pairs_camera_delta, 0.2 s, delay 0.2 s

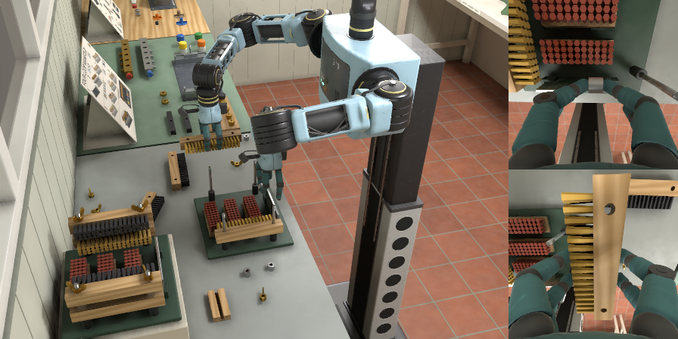R -132 -88 1693, 1 81 59, -23 -57 79, 51, tips 19 -32 130, 19 36 131, -19 36 131, -19 -32 131. L 41 49 1644, -3 81 58, -24 -57 78, 13, tips 19 18 130, 19 -12 131, -19 -51 131, -19 51 132. Base. Camera 1115, -1 -81 -59

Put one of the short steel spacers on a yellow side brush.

R: position x=+47 y=-32 z=-60 rotation rx=+0.0 ry=+0.0 rz=+0.0 grip=-15 thumb thumb_x=+0 thumb_y=+22 thumb_z=-6 index index_x=+0 index_y=-39 index_z=-13 middle middle_x=+0 middle_y=-39 middle_z=-13 ring ring_x=+0 ring_y=+35 ring_z=-14 | L: position x=-18 y=-13 z=-92 rotation rx=-0.2 ry=-6.9 rz=-5.6 grip=-13 thumb thumb_x=+0 thumb_y=-12 thumb_z=+1 index index_x=+0 index_y=+3 index_z=-1 middle middle_x=+0 middle_y=+0 middle_z=+0 ring ring_x=+0 ring_y=+0 ring_z=+0 | base forward=+0 left=+0 turn_left=+0.0
